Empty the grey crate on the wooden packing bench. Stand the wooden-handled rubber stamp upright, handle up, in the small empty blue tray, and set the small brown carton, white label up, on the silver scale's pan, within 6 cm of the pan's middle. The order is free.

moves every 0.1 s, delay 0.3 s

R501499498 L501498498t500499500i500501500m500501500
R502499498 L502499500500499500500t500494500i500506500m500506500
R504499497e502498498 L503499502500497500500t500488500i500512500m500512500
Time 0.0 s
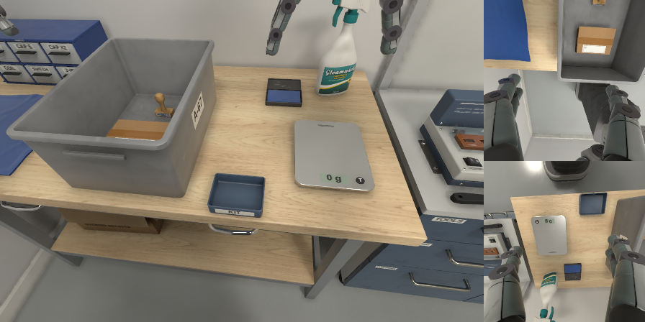C549 R526535334500600497401501512126t500425646i512574647m488574647e595518282 L401529341500600501599500485126t500575645i512426647m488426647e369512265

R508499496e506496495 L506501505500495500500t500489500i500512500m500512500e505502510
R512499495e509496494 L508504508500493500500t500490500i500511500m500511500e506503513
R516501494e512496492 L511507512500490500500t500493500i500511500m500511500
R520499492e516494488 L514506514501488500500t500495500i500511500m500511500
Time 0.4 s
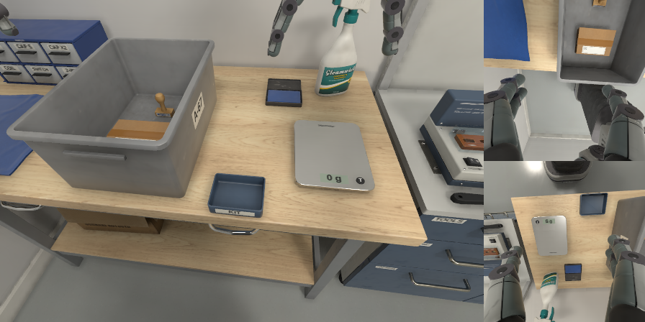C549 R527535333500600497401501512126t500425646i512574647m488574647e597517280 L403529343501600501599499489110t500564646i512437647m488437647e369512266

R523500489e518493486 L517506516501486500500t500495500i500511500m500511500
R523500489e518492484 L517507518500484500500t500494500i500511500m500511500
R523500490e517493484 L517507519500483500500t500492500i500511500m500511500
R523500491e516494484 L516508518500484500500t500491500i500505500m500505500
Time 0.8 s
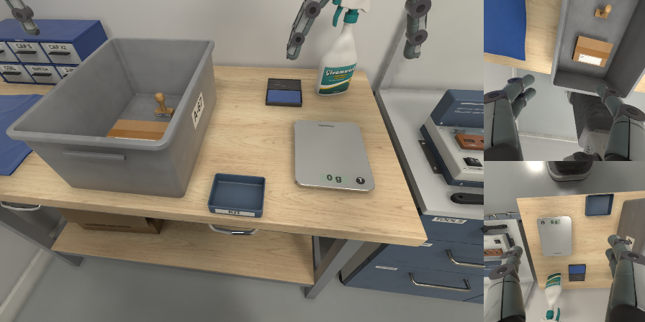C549 R535536331500600497401501512126t500425646i512574647m488574647e604514275 L408533349500600501600499507090t500557646i512450647m488450647e373512271

R523499491e516494483 L517508519501484501500t500491500i500505500m500505500
R524499490e515493482 L517508518501484500500t500491500
R524500490e514495483 L517508517501484500500t500501500i500501500m500501500
R522500491e512495484 L517509517500484500500t500496499i500507499m500507499
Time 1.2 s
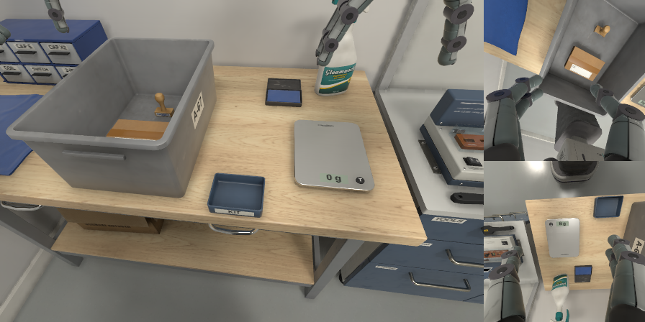C549 R544536327500600497401501512126t500425646i512574647m488574647e612511267 L415537358500600501595500531071t500547646i512459647m488459647e379509277

R522499491e512497485 L517509518500484500500t500498500i500501500m500501500
R523499491e513502487 L516510519501484500500t500496500
R523499489e513504488 L516509519501484500500t500495500i500502500m500502500
R523500489e513507489 L516509519500485500500t500498500i500499500m500499500
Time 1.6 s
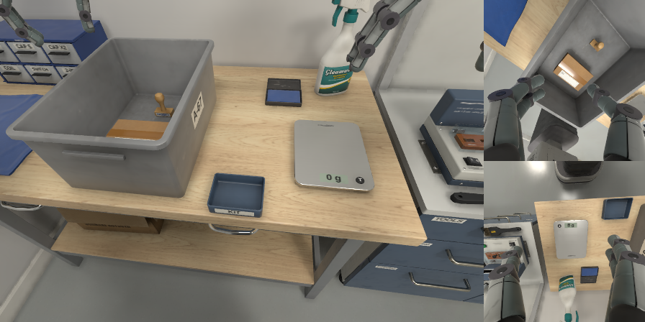C549 R554537324500600497401501512126t500425646i512574647m488574647e618508259 L422541367500600500585500552062t500542646i512464646m488464646e386509284

R522500489 L517509518500485500500
R522501490 L516511517501484500500
R521499490 L515511517501483500500
R521500490 L513513516501484500500
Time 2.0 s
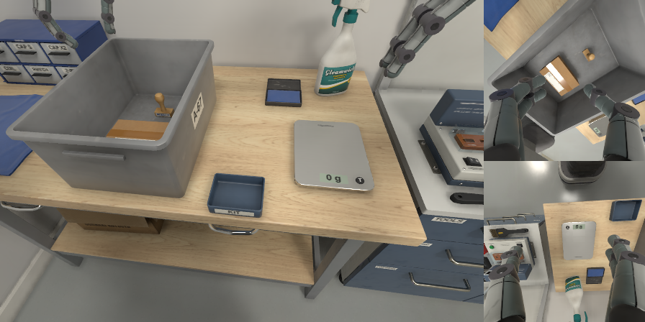C549 R563537319500600497401500512126t500425646i512574647m488574647e625511252 L429546376499600500571500571059t500539646i512463647m488463647e394509291

R522500490 L512516514500484500500
R524500490 L511518513500484500500
R524500490 L510520512501484500500
R523501489 L508521511501484500500
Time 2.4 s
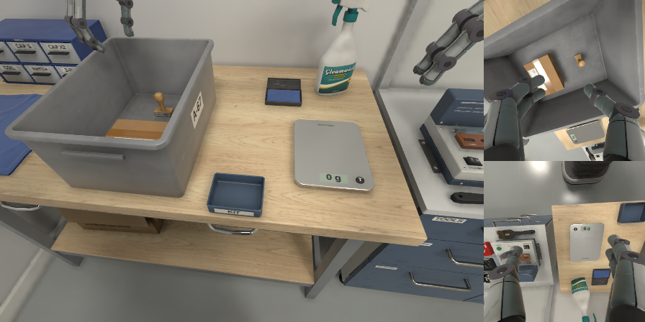C549 R572538316500600497401500512126t500425646i512574647m488574647e630514247 L435552384499600500551500586060t500539646i512462647m488462647e402512296

R521500489 L507522510500484500500
R521499489 L506524507500484500500
R521499490e507505488 L504524505501487500500
R522499490 L502523504501491500500
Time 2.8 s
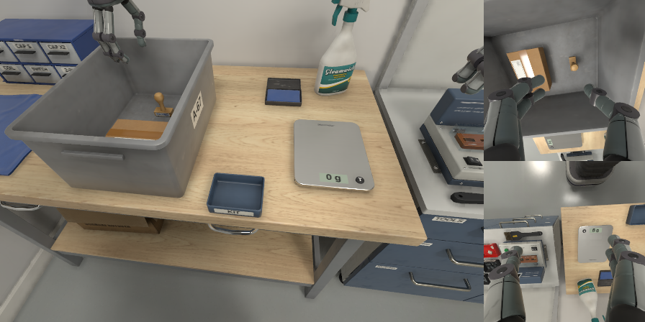C549 R582538311500600497401500512126t500425646i512574647m488574647e635518240 L439561390499600500529500596060t500539646i512462647m488462647e406517301

R521499491 L502523503500495500500
R520499491 L503523501500498500500
R518499492 L502522501
R514499493e503501492 L500518500
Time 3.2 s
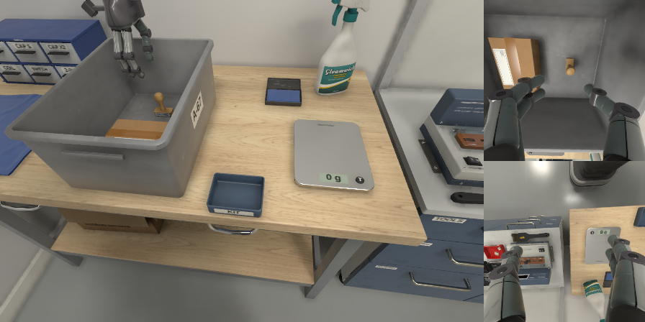C549 R592539308500600497401500512126t500425646i512574647m488574647e638521234 L440572393499600500515500599060t500539646i512462647m488462647e407521303

R510499496e501498494 L499512500
R507499497e500498497 L499508500
R504500498 L499505499
hold
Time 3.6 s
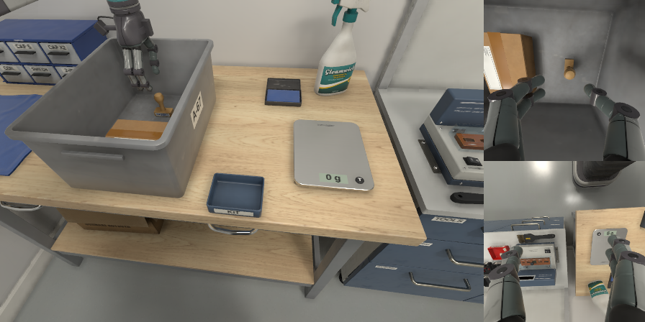C549 R598539306500600497401500512126t500425646i512574647m488574647e640523230 L441580393499600500515500599060t500539646i512462647m488462647e406524304

hold
hold
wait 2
R499497498 L499497498
hold
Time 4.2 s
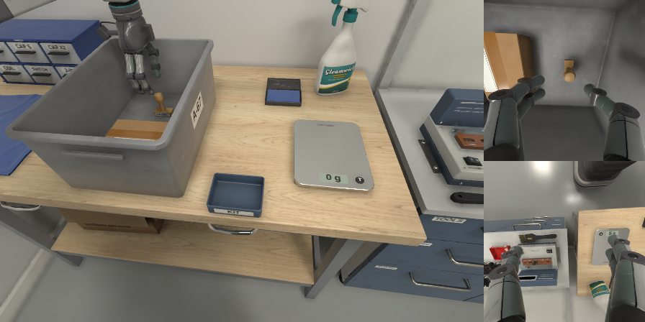C549 R599539305500600497401500512126t500425646i512574647m488574647e640523229 L441582394499600500515500599060t500539646i512462647m488462647e406524304

hold
L499499498
L499499498
Lt500498500i500502500m500502500
L499500499t500495500i500505500m500505500
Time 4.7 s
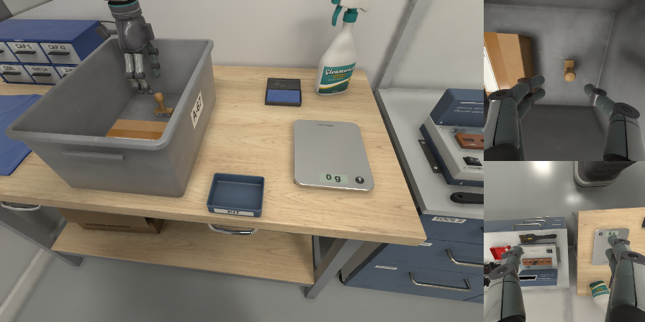C549 R599539305500600497401500512126t500425646i512574647m488574647e640523229 L441582393499600500515500599060t500539646i512462647m488462647e406524304

L499502500
L499506501t500498500i500502500m500502500
L499510503t500490498i500507499m500507499
L499513504t500497500i500502500m500502500
L499514504t500492498i500506499m500506499
L499516503t500503500i500499500m500499500
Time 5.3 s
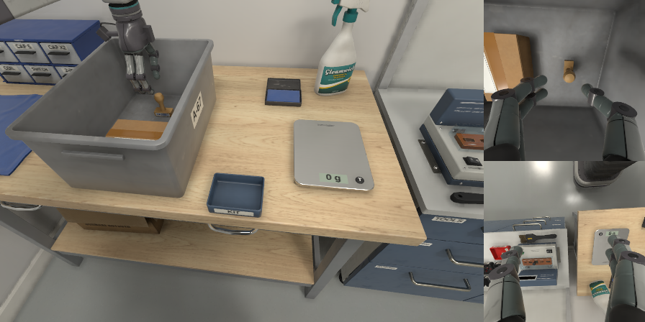C549 R599539305500600497401500512126t500425646i512574647m488574647e640523229 L441584394499600500515500599052t500535646i512466647m488466647e406526304

L498518502501499500500
L499515500
L500513498t500502501
L501508498
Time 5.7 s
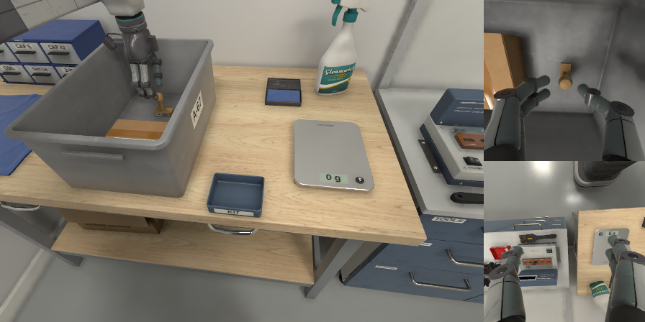C549 R599539305500600497401500512126t500425646i512574647m488574647e640523229 L440591396499600500515500599043t500530645i512470646m488470646e407530306

L500504498
L499501498
hold
hold
